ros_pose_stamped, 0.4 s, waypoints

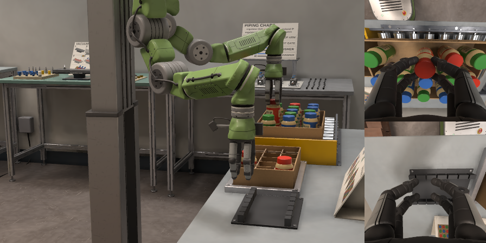R 363 -440 62, 0 -1 -100, 9 100 -1, 24, tips 19 -20 146, 18 20 146, -18 20 146, -18 -20 147. L 435 336 135, 1 0 -100, 11 99 0, 23, tips 19 18 146, 18 -21 146, -18 -19 146, -18 18 146. Base. Camera 454 -1881 474, -17 97 -19, 99 17 -1
right_pose: {position: {x: 0.3634, y: -0.4402, z: 0.0623}, orientation: {x: 0.046, y: 0.999, z: -0.003, w: 0.001}}
right_gripper: {position: 0.0237}
right_thumb: {thumb_x: 0.0185, thumb_y: -0.0199, thumb_z: 0.1464}
right_index: {index_x: 0.0184, index_y: 0.0199, index_z: 0.1462}
right_middle: {middle_x: -0.0184, middle_y: 0.0195, middle_z: 0.1462}
right_ring: {ring_x: -0.0184, ring_y: -0.0203, ring_z: 0.1466}
left_pose: {position: {x: 0.4353, y: 0.3364, z: 0.1352}, orientation: {x: 0.053, y: 0.999, z: 0.000, w: 0.003}}
left_gripper: {position: 0.0228}
left_thumb: {thumb_x: 0.0193, thumb_y: 0.0181, thumb_z: 0.1456}
left_index: {index_x: 0.0184, index_y: -0.0207, index_z: 0.1455}
left_middle: {middle_x: -0.0184, middle_y: -0.0189, middle_z: 0.1456}
left_ring: {ring_x: -0.0184, ring_y: 0.0176, ring_z: 0.1457}
base: {forward: 0.0000, left: 0.0000, turn_left: 0.000}

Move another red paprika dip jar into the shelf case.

right_pose: {position: {x: 0.3633, y: -0.4406, z: 0.0621}, orientation: {x: 0.046, y: 0.999, z: -0.003, w: 0.001}}
right_gripper: {position: 0.0242}
right_thumb: {thumb_x: 0.0185, thumb_y: -0.0195, thumb_z: 0.1461}
right_index: {index_x: 0.0184, index_y: 0.0201, index_z: 0.1462}
right_middle: {middle_x: -0.0184, middle_y: 0.0198, middle_z: 0.1463}
right_ring: {ring_x: -0.0184, ring_y: -0.0206, ring_z: 0.1458}
left_pose: {position: {x: 0.4627, y: 0.2825, z: 0.2086}, orientation: {x: 0.053, y: 0.999, z: 0.000, w: 0.001}}
left_gripper: {position: 0.0080}
left_thumb: {thumb_x: 0.0179, thumb_y: -0.0040, thumb_z: 0.1350}
left_index: {index_x: 0.0184, index_y: 0.0122, index_z: 0.1291}
left_middle: {middle_x: -0.0184, middle_y: 0.0130, middle_z: 0.1293}
left_ring: {ring_x: -0.0184, ring_y: -0.0148, ring_z: 0.1283}
